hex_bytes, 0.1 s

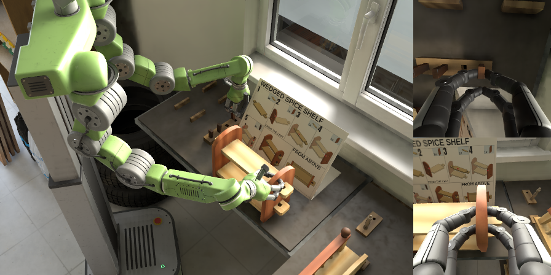R 190 1184 862, 61 56 56, 67 1 -75, 11, tips 19 -14 145, 18 13 145, -18 14 145, -18 -14 145. L 91 1304 1332, -4 100 5, 73 0 69, 5, tips 18 9 146, 18 -13 146, -18 -4 146, -18 5 146. Base. Camera 2201, -2 74 67, 100 3 0

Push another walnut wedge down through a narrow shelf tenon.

800800800800800800FFF8008008008008008008008008008008008007FD7B078B8537E76AEFFF800800800800800800800800800800800800800800800
